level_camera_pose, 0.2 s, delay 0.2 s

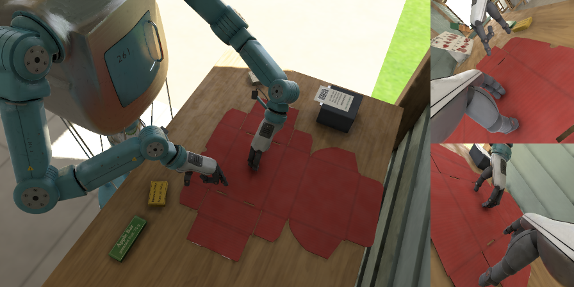R -28 850 471, 10 99 -9, 99 -10 -4, 66, tips 16 -8 124, 15 102 125, 6 44 74. L 131 892 589, 0 100 0, 44 0 90, 57, tips 15 -12 124, 21 -83 125, 4 -84 125. Base. Camera 1689, 0 81 58, 100 0 0
R493713368510599491599490496066t500500500i500500500m500500500 L533723397500600500544500590057t500500500i500500500m500500500 B500500500

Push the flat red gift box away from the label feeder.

R497711359509599489598493518070t499497499i500503499 L533725398500600501544500590059t500502500i501500501
